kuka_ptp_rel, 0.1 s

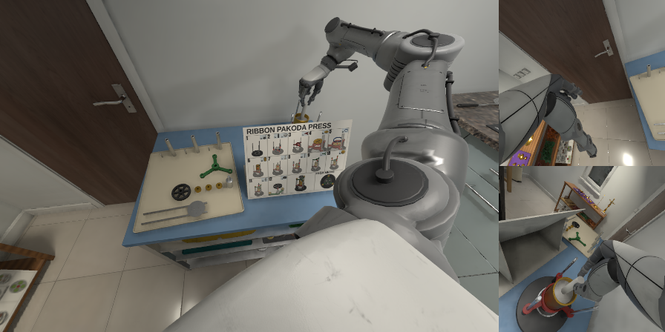R joints 64 88 -69 56 141 -89 -93, 539 -650 245, 0 3 -100, 27 96 3, 5, tips 16 35 134, 17 63 135, 7 48 68, -11 46 60. L joints 62 69 -19 124 75 -107 57, 583 313 465, 0 0 -100, -100 0 0, 104, tips 9 10 133, 25 -112 135, 7 -113 135, -11 -113 131. Torso joints 747. Base. Head -35 50. Camera 118 -45 641, 52 -36 -77, -57 -82 0

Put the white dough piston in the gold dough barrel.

R: PTP_REL {A1 -1.30, A2 -0.51, A3 0.17, A4 -0.05, A5 0.12, A6 0.98, A7 -0.77}
R: GRIP(0.0)
